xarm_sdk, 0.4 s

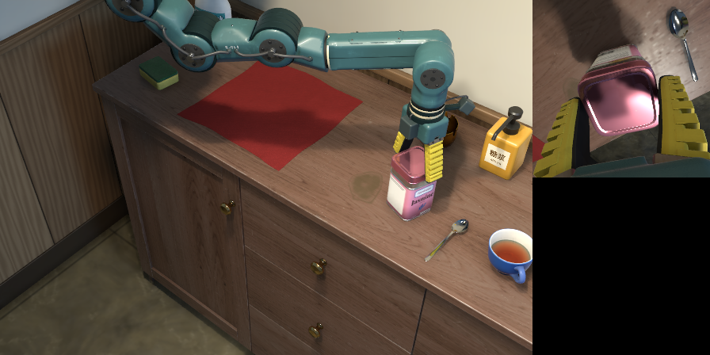R 217 -519 120, 0 0 -100, -34 -94 0, 76. Base. Camera -734 -974 1082, 53 48 -70, 65 -76 -2
arm.set_servo_cartesian([217.1, -518.6, 120.1, -179.9, 0.2, -19.6])
arm.set_gripper_position(700)
base.move(0.0, 0.0, 0.0)

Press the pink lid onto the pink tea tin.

arm.set_servo_cartesian([217.2, -518.6, 116.4, -179.9, 0.2, -19.7])
arm.set_gripper_position(608)
base.move(-0.1, 0.0, 0.0)
